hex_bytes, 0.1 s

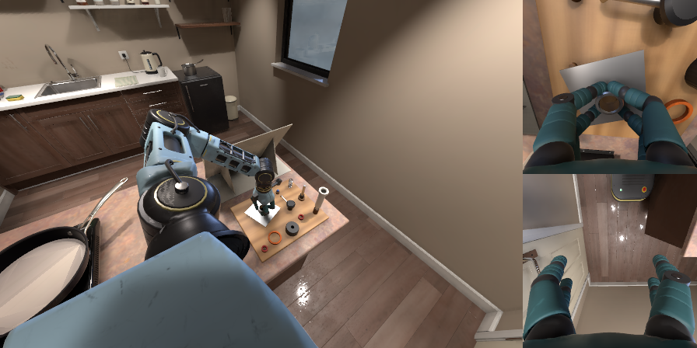R 494 293 -57, 0 100 0, -53 0 85, 112, tips 19 -66 131, 19 66 131, -19 66 131, -19 -66 131. L 7 628 422, 0 100 0, 63 0 -78, 0, tips 21 4 126, 19 -11 130, -19 -18 131, -19 16 131. Base. Head 58 45. Camera 1578, 0 71 71, 100 0 0

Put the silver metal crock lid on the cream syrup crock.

8008008008008008000008008008008008008008008008008008008007FF8077D5800800800FFF800800800800800800800800800800800800800800800800800
